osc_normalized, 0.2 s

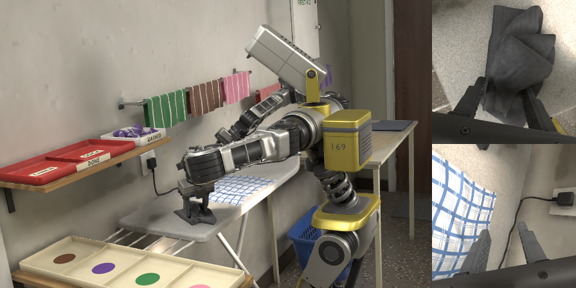R 473 -18 1007, 57 48 -67, 51 43 74, 40. L 372 259 921, 26 -16 -95, -54 -84 0, 53. Base. Camera -568 1483 1513, 55 -80 -24, -84 -54 -10

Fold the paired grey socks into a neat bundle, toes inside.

[0.000, 0.000, 0.000, 0.000, 0.000, 0.000, 0.27, 0.008, -0.009, 0.033, 0.000, 0.000, 0.000, 0.12, 0.000, 0.000, 0.000]
